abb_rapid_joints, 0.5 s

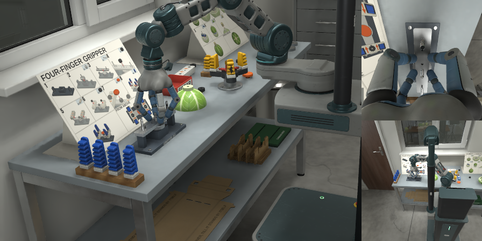R joints 0 -60 38 75 -1 66 -74, 459 413 76, 0 2 -100, -71 70 1, 41, tips 0 -29 155, 32 0 155, 0 31 156, -29 0 156. Torso joints 459. Base. Camera -386 1677 706, 47 -79 -40, -87 -48 -9
MoveAbsJ [-0.1,-59.9,38.2,74.5,-1.3,66.1,-74.0], vmax, fine, tool0;
g_MoveTo 40.8;
Set_thumb [0.0,-28.5,154.8];
Set_index [31.9,0.0,155.5];
Set_middle [0.0,31.3,155.9];
Set_ring [-28.8,0.0,155.5];
Set_torso [459.4];
Set_base [0.0,0.0,0.0];

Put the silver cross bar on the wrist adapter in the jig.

MoveAbsJ [-0.1,-60.0,38.2,74.6,-1.3,66.1,-74.0], vmax, fine, tool0;
g_MoveTo 71.9;
Set_thumb [0.0,-45.0,157.8];
Set_index [46.9,0.0,157.7];
Set_middle [0.0,45.3,157.7];
Set_ring [-45.1,0.0,157.5];
Set_base [0.2,0.0,0.0];
